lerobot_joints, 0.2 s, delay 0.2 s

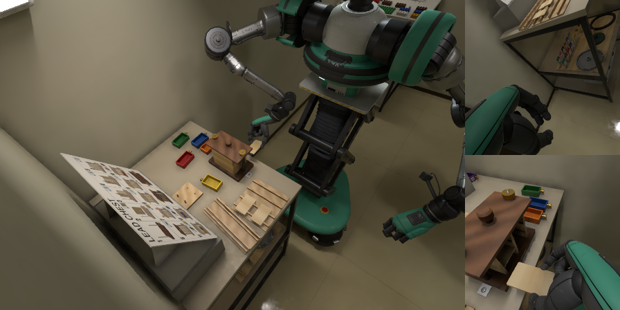R joints 91 33 -135 133 -141 95 36, 321 -160 864, 51 20 -83, 5 -98 -21, 26, tips 15 19 124, 15 74 125, 6 45 62, -10 42 56, -22 42 51. L joints -33 37 27 107 75 -61 -56, 306 409 805, 0 0 -100, -80 60 0, 13, tips 15 -33 124, 24 -61 125, 7 -61 125, -10 -40 66, -21 -39 60. Torso joints 326. Base. Camera 862 297 1672, -41 -48 -78, -67 74 -9
{"right_j1.pos": 91.3, "right_j2.pos": 32.7, "right_j3.pos": -134.8, "right_j4.pos": 133.5, "right_j5.pos": -140.9, "right_j6.pos": 94.7, "right_j7.pos": 35.8, "right_grip.pos": 27, "right_thumb_x.pos": 14.6, "right_thumb_y.pos": 19.4, "right_thumb_z.pos": 124.3, "right_index_x.pos": 14.6, "right_index_y.pos": 74.4, "right_index_z.pos": 125.1, "right_middle_x.pos": 6.1, "right_middle_y.pos": 45.4, "right_middle_z.pos": 62.4, "right_ring_x.pos": -9.6, "right_ring_y.pos": 42.2, "right_ring_z.pos": 56.4, "right_little_x.pos": -21.6, "right_little_y.pos": 42.0, "right_little_z.pos": 50.8, "left_j1.pos": -32.8, "left_j2.pos": 37.3, "left_j3.pos": 27.0, "left_j4.pos": 107.3, "left_j5.pos": 74.8, "left_j6.pos": -61.0, "left_j7.pos": -55.9, "left_grip.pos": 14, "left_thumb_x.pos": 14.7, "left_thumb_y.pos": -32.6, "left_thumb_z.pos": 124.2, "left_index_x.pos": 23.8, "left_index_y.pos": -60.7, "left_index_z.pos": 125.0, "left_middle_x.pos": 6.5, "left_middle_y.pos": -60.9, "left_middle_z.pos": 124.9, "left_ring_x.pos": -9.7, "left_ring_y.pos": -40.2, "left_ring_z.pos": 66.0, "left_little_x.pos": -21.3, "left_little_y.pos": -39.5, "left_little_z.pos": 59.7, "t1.pos": 326.0, "forward.pos": 0.0, "left.pos": 0.0, "turn_left.pos": 0.0}

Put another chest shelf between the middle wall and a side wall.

{"right_j1.pos": 94.2, "right_j2.pos": 46.2, "right_j3.pos": -139.5, "right_j4.pos": 137.4, "right_j5.pos": -149.8, "right_j6.pos": 88.3, "right_j7.pos": 30.5, "right_grip.pos": 10, "right_thumb_x.pos": 15.2, "right_thumb_y.pos": 31.3, "right_thumb_z.pos": 122.3, "right_index_x.pos": 16.4, "right_index_y.pos": 62.7, "right_index_z.pos": 123.2, "right_middle_x.pos": 6.1, "right_middle_y.pos": 44.6, "right_middle_z.pos": 62.9, "right_ring_x.pos": -9.8, "right_ring_y.pos": 41.5, "right_ring_z.pos": 57.1, "right_little_x.pos": -21.0, "right_little_y.pos": 41.2, "right_little_z.pos": 51.2, "left_j1.pos": -33.0, "left_j2.pos": 37.4, "left_j3.pos": 27.2, "left_j4.pos": 107.6, "left_j5.pos": 74.8, "left_j6.pos": -61.1, "left_j7.pos": -55.7, "left_grip.pos": 14, "left_thumb_x.pos": 14.7, "left_thumb_y.pos": -32.6, "left_thumb_z.pos": 123.9, "left_index_x.pos": 24.4, "left_index_y.pos": -61.4, "left_index_z.pos": 125.3, "left_middle_x.pos": 6.5, "left_middle_y.pos": -60.9, "left_middle_z.pos": 124.9, "left_ring_x.pos": -9.7, "left_ring_y.pos": -40.3, "left_ring_z.pos": 66.0, "left_little_x.pos": -21.2, "left_little_y.pos": -39.4, "left_little_z.pos": 59.7, "t1.pos": 324.7, "forward.pos": 0.0, "left.pos": 0.1, "turn_left.pos": 0.0}
